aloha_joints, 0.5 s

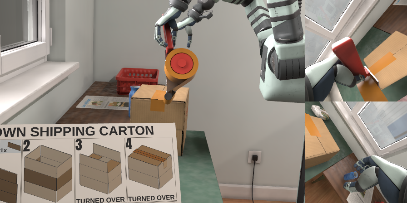R joints 158 45 57 119 63 -18 -29, 448 -177 1106, 0 0 -100, 97 25 0, 49, tips 13 9 105, 18 71 105, 3 71 105, -10 71 102. L joints 170 12 28 101 44 -46 -7, 463 179 1140, -24 -2 -97, -96 -17 24, 16, tips 13 -25 104, 17 -53 104, 2 -53 104, -11 -50 102. Torso joints 672. Base. Camera 314 1687 1274, 13 -97 -22, -99 -14 4
[2.964, 0.202, 0.493, 1.757, 0.774, -0.800, -0.117, 0.19, 0.013, -0.025, 0.104, 0.017, -0.053, 0.104, 0.002, -0.053, 0.104, -0.011, -0.050, 0.102, 2.752, 0.794, 1.002, 2.079, 1.096, -0.307, -0.515, 0.61, 0.013, 0.009, 0.105, 0.018, 0.071, 0.105, 0.003, 0.071, 0.105, -0.010, 0.071, 0.102, 0.672, 0.000, 0.000, 0.000]

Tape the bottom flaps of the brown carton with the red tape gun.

[2.919, 0.100, 0.857, 1.929, 0.956, -0.419, -0.419, 0.01, 0.017, -0.064, 0.082, 0.017, -0.028, 0.092, 0.003, -0.042, 0.100, -0.010, -0.045, 0.100, 2.751, 0.792, 1.002, 2.081, 1.095, -0.305, -0.511, 0.62, 0.013, 0.008, 0.105, 0.018, 0.071, 0.105, 0.003, 0.071, 0.105, -0.010, 0.071, 0.102, 0.672, 0.000, 0.000, 0.000]
